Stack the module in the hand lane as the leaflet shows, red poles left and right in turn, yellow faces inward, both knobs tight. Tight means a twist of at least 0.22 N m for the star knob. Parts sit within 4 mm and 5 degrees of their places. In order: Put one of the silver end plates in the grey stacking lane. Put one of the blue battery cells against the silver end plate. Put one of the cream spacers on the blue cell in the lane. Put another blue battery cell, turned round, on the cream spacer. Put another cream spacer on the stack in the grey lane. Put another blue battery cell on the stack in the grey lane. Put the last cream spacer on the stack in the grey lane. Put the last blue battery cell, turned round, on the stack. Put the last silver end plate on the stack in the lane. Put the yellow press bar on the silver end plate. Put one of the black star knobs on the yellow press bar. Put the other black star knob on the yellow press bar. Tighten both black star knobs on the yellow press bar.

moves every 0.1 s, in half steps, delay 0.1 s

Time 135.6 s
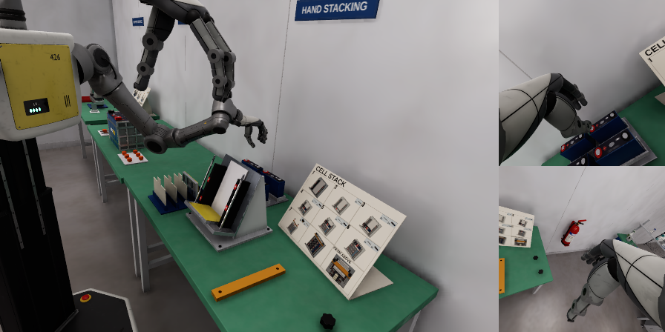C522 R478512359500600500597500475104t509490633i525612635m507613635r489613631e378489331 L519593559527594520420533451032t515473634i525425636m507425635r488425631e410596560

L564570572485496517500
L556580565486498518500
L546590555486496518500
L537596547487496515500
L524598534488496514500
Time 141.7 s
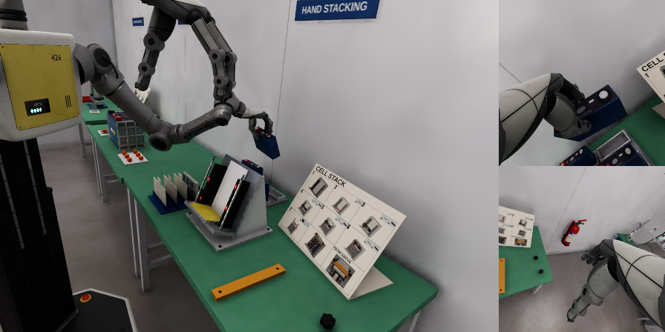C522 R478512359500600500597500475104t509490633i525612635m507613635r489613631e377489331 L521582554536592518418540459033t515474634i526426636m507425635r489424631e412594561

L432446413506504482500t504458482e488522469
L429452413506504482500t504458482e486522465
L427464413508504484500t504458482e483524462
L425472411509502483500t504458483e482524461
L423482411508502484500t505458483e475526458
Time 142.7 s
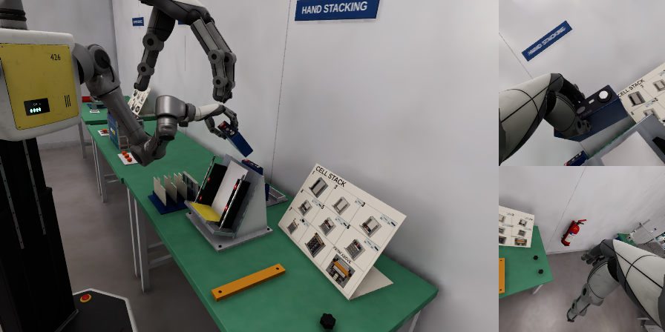C522 R478512359500600500597500475104t509490633i525612635m507613635r489613631e377489331 L486570511561574528432567470033t514475634i526426635m507425635r489425631e398607543

L421538425506500485500t505458483e445524475
L422546429506498485500t505458483e444522478
L424556435506496485500t505458483e442518482
L426564441506496488500t505458483e445516485
L430572446506496488500t505458483e447512488
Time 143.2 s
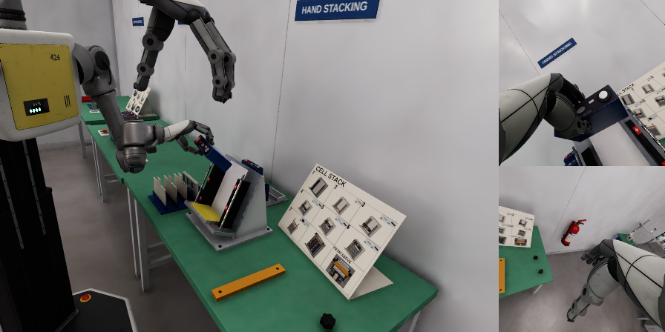C522 R478512358500600500597500475104t509490633i525612635m507613635r489613631e378489331 L466581493569564533442576473033t514475634i526427635m507425635r489425631e383612537

L433578453506494488500t505458483e450512488
L439586461504494489500t505458483e455508487
L447592471505492491500t505457483e460508485
L461594482504490492500t505457483m499510496r500505499e471504482
L477590493505486493500t505457483
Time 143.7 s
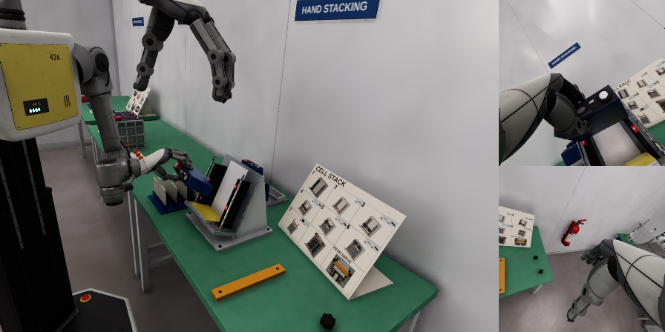C522 R477512358500600500597500475104t509490633i525612635m507613635r489613631e378489331 L450605482572556541451583473033t514475634i526427635m507426635r489425631e369615534

L497570505503486495500t505457483
L510544513500490497500t505457483
L509518511499494498500t505457483r500506499
L502502506t505457483
Lt505457483
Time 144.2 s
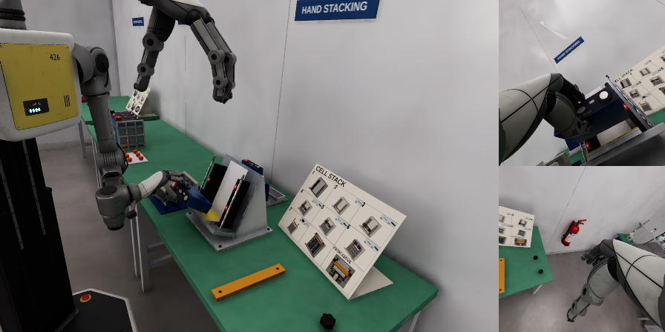C522 R478512358500600500597500475104t509490633i525612635m507613635r489613631e378489331 L451619483570553548456585470033t514476634i526427635m506426635r489425632e368615531

L496492501502500499500t505457483
L496494501t505457483
L497498502t505457483
L507512509499500493500t505457483
L516528518499500486500t505457483
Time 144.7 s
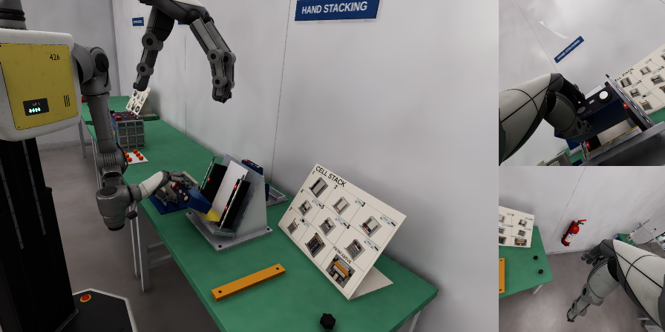C522 R478512358500600500597500475104t509490633i525612635m507613635r489613631e378489331 L451620483569553548456585470033t514476634i526427635m506426635r489425632e368615531

L523538523502500483500t505457483
L523538523506500485500t505457483
L519534518506500488500t505457483
L515528513505500491500t505457483
L510522510505500491500t505457483
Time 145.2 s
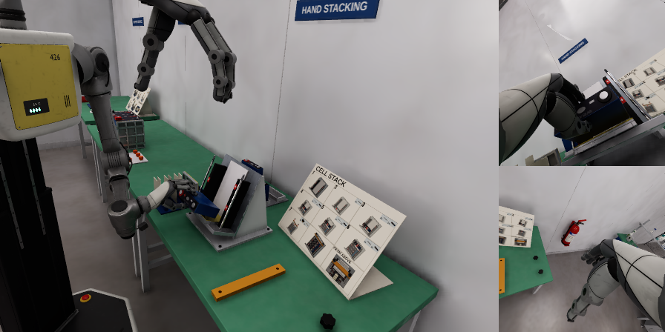C522 R478512359500600500597500475104t509490633i525612635m507613635r489613631e378489331 L457629488575545549465589472033t514476634i526427635m506426635r489425632e372615533

L506516508504500492500t506457483
L503514508503500495500t506457483
L505512506502500496500t506457483i496523491
L502506506t506457483
Lt506457483i497523491
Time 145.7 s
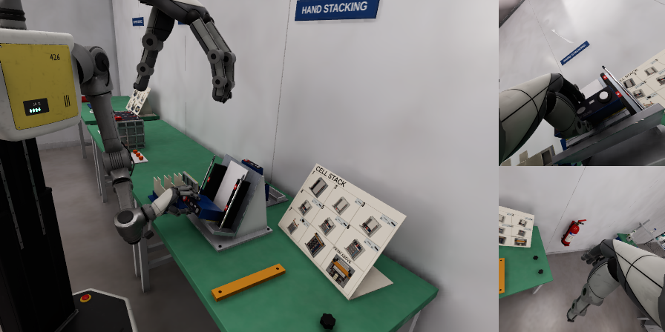C522 R477512358500600500597500475104t509490633i525612635m507613635r489613631e378489331 L459635490577539551470592475033t514476634i525427635m506426635r489425632e374615532

L497498502t506457482
Lt506457482
L497494502500500500500t506457482
Lt506456482
Lt505457483
Lt505457483
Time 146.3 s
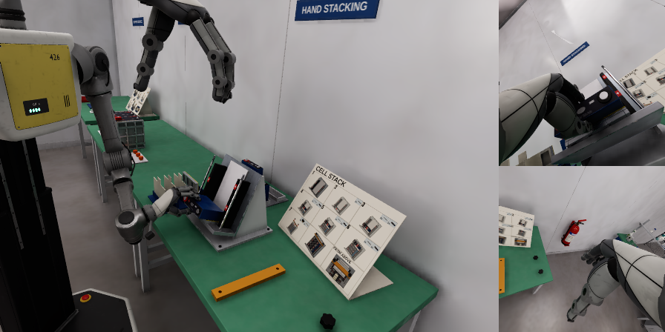C522 R478512358500600500597500475104t509490633i525612635m507613635r489613631e378489331 L460635490577539551470592476033t514476634i525427635m506426635r489426632e374615532

L497494502500500500500t505457483
Lt505457483
Lt505457483
Lt505457483
Lt505458484i498521492m500509497
L497500502t502479495i499511497m500504499r500503499
Lt500501500i499500500m499500500r500499500
Li500499500m500499500
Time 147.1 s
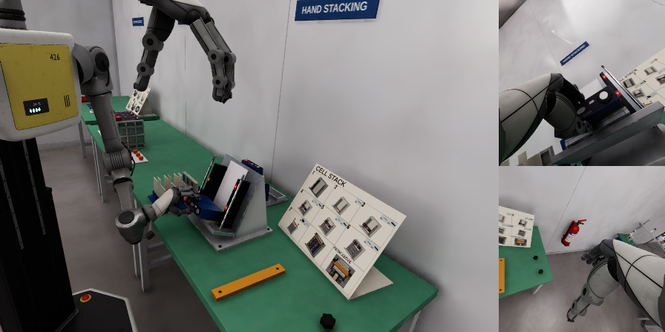C522 R478512358500600500597500475104t509490633i525612635m507613635r489613631e378489331 L460635490577539551469592476033t514476634i525427635m507426635r489426632e374615532

L498498501r500499500
Lt500500499i500499500m500499500r500499500
Li500499500m500498500r500498500
Lt499504500i500495500m500495500r500495500
Lt499506500i500492500m500492500r500493500
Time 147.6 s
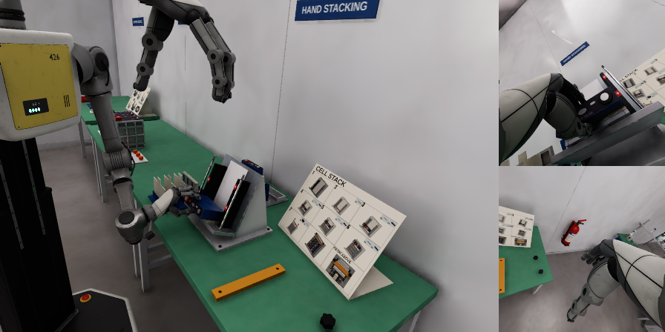C522 R477512358500600500597500475104t509490633i525612635m507613635r489613631e378489331 L460635490577539551470592476038t514479634i524425635m506424635r489424632e374615532

Lt499505500
Lt500501500m500497500
Lt500498500
hold
L489494496499500498500
L473488485
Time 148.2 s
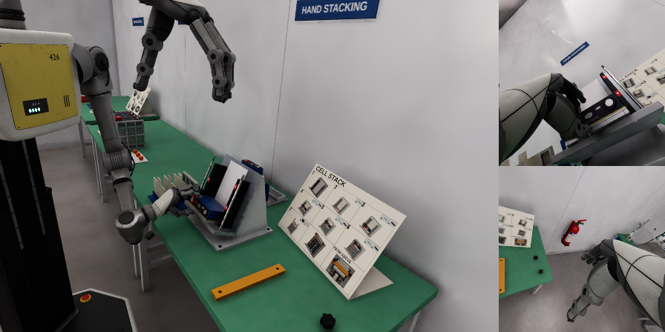C522 R477512358500600500597500475104t509490633i525612635m507613635r489613631e378489331 L460635490577539551470592476049t513482634i524417635m506417635r489417632e374615532

L462482481497500502500
L462478487493500508500
L464474513490500516500
L466472544486498524500
L470472575482496529500
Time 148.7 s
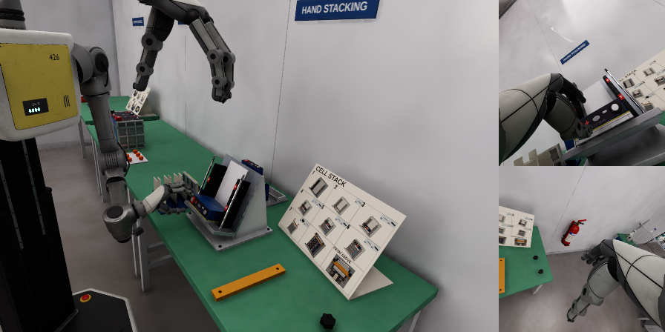C522 R477512358500600500597500475104t509490633i525612635m507613635r489613631e378489331 L452631488575545549465589472049t513482634i524417635m506417635r489417632e368615533

L474474597478492530500
L483476608478492530500e454490571
L489478613479492529500e463486570
L497480614479490529500e469484565
L503482614479490529500e474482558
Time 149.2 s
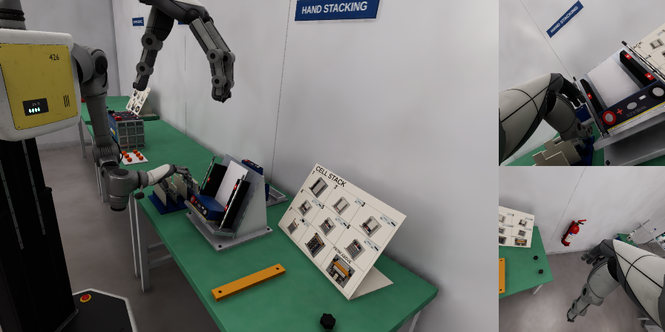C522 R477512358500600500597500475104t509490633i525612635m507613635r489613631e378489331 L446626510556572541444569455049t513482634i524417635m506417635r489417632e355613551

L507484613478490527500e483482554
L510486614478490527500e491482550
L517488613477488528500e503482546
L523490614477488528500e513482543
L528492610477490528500e523482543
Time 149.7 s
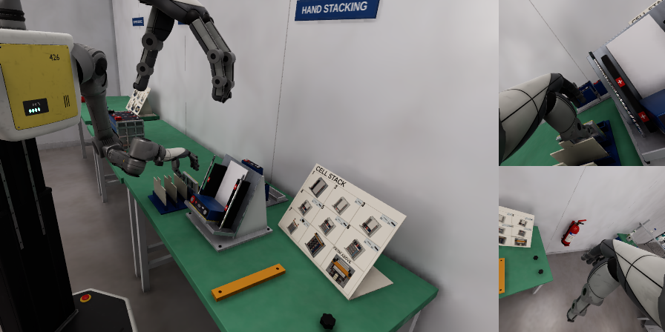C522 R477512358500600500597500475104t509490633i525612635m507613635r489613631e378489331 L447623538532591527434542438049t513482634i524417635m506417635r489417632e350608565

L532492609475490527500e532482541
L536494604477490526500e541482539
L535496597477490523500e546484535
L530496581480492520500e542486528
L524496563485494514500e536488520
